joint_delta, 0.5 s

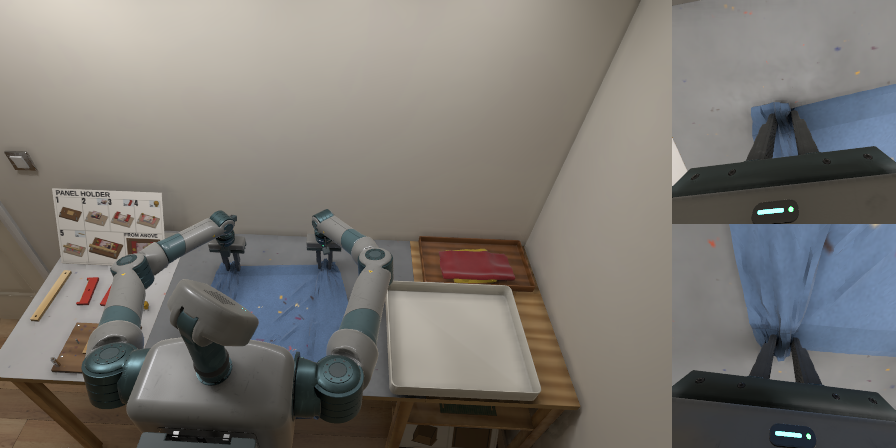R joints 78 17 -96 53 -96 73 37, 775 -160 16, 5 0 -100, -2 100 0, 29. L joints 69 25 -79 66 -111 82 42, 741 197 16, 6 0 -100, 1 -100 0, 29. Torso joints 740. Base. Camera -338 -246 1349, 71 3 -70, 5 -100 2

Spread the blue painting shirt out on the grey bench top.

R497494499494500498500495 L498495499496498498502495 B500500500
